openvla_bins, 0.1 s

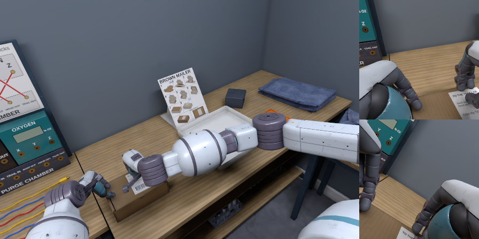R -193 219 960, -12 59 80, -54 -71 45, 7, tips 22 45 153, 30 73 155, 6 73 154. L -278 278 902, 45 53 72, 57 45 -69, 16, tips 22 -33 152, 23 -84 154, 9 -54 91. Base. Camera 808, -9 -81 -57

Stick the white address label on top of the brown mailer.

131 131 124 128 128 128 25 128 127 128 128 128 128 128 128 128 128 128 128 128 128 128 45 128 128 128 128 128 128 128 128 128 128 128 128
